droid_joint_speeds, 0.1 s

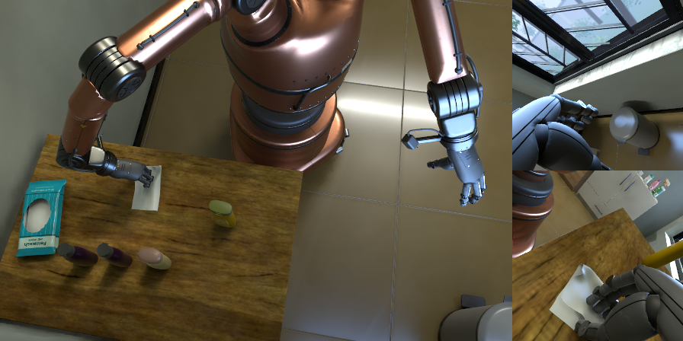R joints 79 63 -20 71 -133 -68 12, 92 -576 12, 0 2 -100, 67 74 2, 19, tips 13 24 104, 17 55 105, 3 56 105, -10 57 102. L joints -48 62 -39 79 -4 21 32, 607 -62 292, 0 0 -100, -100 0 0, 81, tips 13 10 103, 18 -89 104, 3 -89 105, -11 -90 102. Torso joints 194. Camera 628 -536 1131, -30 19 -93, 58 81 -2

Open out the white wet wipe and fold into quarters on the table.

[0.00, 0.00, 0.00, 0.00, 0.00, 0.00, 0.00, 0.56, 0.000, 0.000, 0.000, 0.000, 0.014, 0.002, 0.000, 0.011, 0.001, 0.000, 0.000, 0.000, 0.00, 0.00, 0.00, 0.00, 0.00, 0.00, 0.00, 0.00, 0.000, 0.000, 0.000, 0.000, 0.000, 0.000, 0.000, 0.000, 0.000, 0.000, 0.000, 0.000, 0.000]
